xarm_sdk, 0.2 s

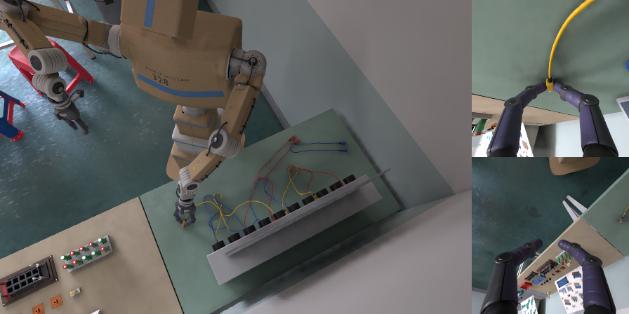R 361 -306 1167, 20 -4 -98, 26 97 2, 25, tips 0 -21 146, 0 21 147. L 567 108 817, 50 -5 -86, 11 99 0, 9, tips 0 13 147, 0 -13 147. Base. Camera 681 367 2144, -34 -7 -94, -23 97 1
right.set_servo_cartesian([361.3, -305.7, 1166.6, 179.1, 11.5, 165.0])
right.set_gripper_position(168)
right.move_thumb(0.0, -20.7, 145.8)
right.move_index(0.0, 20.8, 146.8)
left.set_servo_cartesian([567.0, 107.8, 816.5, 179.7, 30.2, 173.3])
left.set_gripper_position(61)
left.move_thumb(0.0, 12.8, 146.5)
left.move_index(0.0, -12.9, 146.9)
base.move(0.0, 0.0, 0.0)

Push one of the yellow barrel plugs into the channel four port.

right.set_servo_cartesian([361.6, -305.7, 1166.5, 179.1, 11.5, 165.0])
right.set_gripper_position(165)
right.move_thumb(0.0, -20.3, 146.1)
right.move_index(0.0, 20.9, 146.7)
left.set_servo_cartesian([566.6, 107.8, 815.5, 179.9, 30.2, 173.4])
left.set_gripper_position(0)
left.move_thumb(0.0, -5.7, 135.9)
left.move_index(0.0, 14.6, 130.3)
base.move(0.0, -0.1, 0.0)
